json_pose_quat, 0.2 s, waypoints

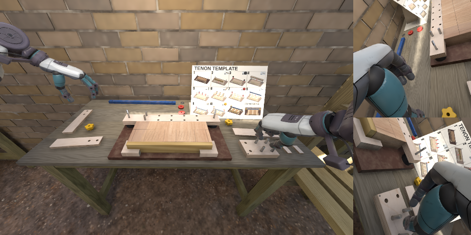R 620 -283 89, 29 -21 -93, 73 68 7, 10, tips 22 36 153, 23 80 155, 9 54 92. L 690 529 175, 1 0 -100, -57 82 0, 68, tips 21 -14 153, 29 -102 155, 6 -102 155. Camera 262 13 429, 79 12 -60, 15 -99 0
{"right": {"position": [0.620, -0.283, 0.089], "rotation": [0.179, 0.396, 0.900, -0.039], "gripper": 0.010, "thumb": [0.022, 0.036, 0.153], "index": [0.023, 0.080, 0.155], "middle": [0.009, 0.054, 0.092]}, "left": {"position": [0.690, 0.529, 0.175], "rotation": [0.004, -0.300, 0.954, 0.001], "gripper": 0.068, "thumb": [0.021, -0.014, 0.153], "index": [0.029, -0.102, 0.155], "middle": [0.006, -0.102, 0.155]}}

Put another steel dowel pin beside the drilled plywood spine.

{"right": {"position": [0.620, -0.286, 0.054]}, "left": {"rotation": [0.003, -0.300, 0.954, 0.002], "gripper": 0.069, "thumb": [0.021, -0.013, 0.153]}}
